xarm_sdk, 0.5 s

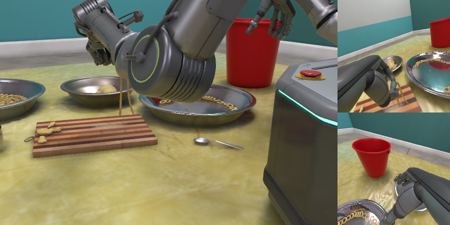R 673 -282 280, 40 13 -91, 10 -99 -10, 114, tips 18 -13 147, 25 124 148, 5 125 149, -15 125 145, -33 123 122. L 719 230 182, 12 -41 -90, -94 25 -24, 0, tips 21 -47 128, 23 -62 130, 8 -53 79, -12 -49 70, -26 -48 64. Camera -161 684 386, 78 -54 -31, -57 -82 1
right.set_servo_cartesian([673.4, -282.1, 280.1, -173.9, -24.1, 3.4])
right.set_gripper_position(850)
right.move_thumb(17.8, -12.6, 147.0)
right.move_index(25.1, 124.1, 148.4)
right.move_middle(4.7, 124.7, 149.1)
right.move_ring(-14.9, 125.1, 144.7)
right.move_little(-33.4, 123.0, 122.4)
left.set_servo_cartesian([719.3, 230.2, 182.3, -165.0, -20.7, -110.5])
left.set_gripper_position(0)
left.move_thumb(20.7, -47.2, 128.3)
left.move_index(22.5, -61.6, 129.8)
left.move_middle(7.7, -52.7, 79.1)
left.move_ring(-12.3, -49.4, 70.3)
left.move_little(-26.0, -48.1, 63.9)

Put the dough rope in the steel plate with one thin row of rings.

left.set_servo_cartesian([752.4, 102.8, 206.0, -152.7, -30.8, -115.7])
left.set_gripper_position(2)
left.move_thumb(20.8, -50.6, 126.5)
left.move_index(23.0, -58.2, 128.1)
left.move_ring(-12.4, -50.2, 70.6)
left.move_little(-25.6, -48.1, 63.8)
